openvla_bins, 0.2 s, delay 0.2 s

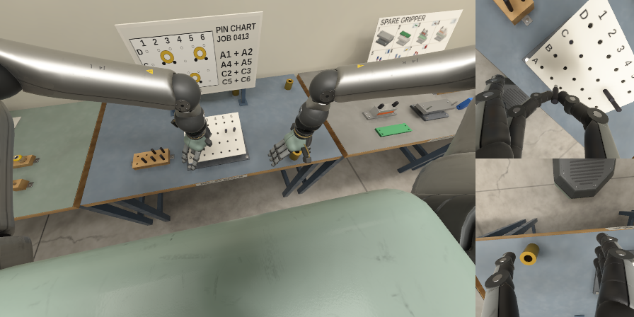R 209 -12 657, 0 49 87, -98 17 -9, 126, tips 0 -75 145, 23 74 147, 0 74 147, -23 74 147. L -140 -46 641, -8 25 97, 55 -80 25, 6, tips 0 13 144, 23 -84 143, 0 -10 146, -23 -88 141. Base. Camera 1513, 0 -49 -87

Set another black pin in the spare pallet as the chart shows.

128 128 128 128 128 128 255 128 128 128 128 128 128 128 128 128 128 128 128 159 128 135 133 126 129 0 128 128 128 128 131 129 128 128 128 128 128 128 128 128 128
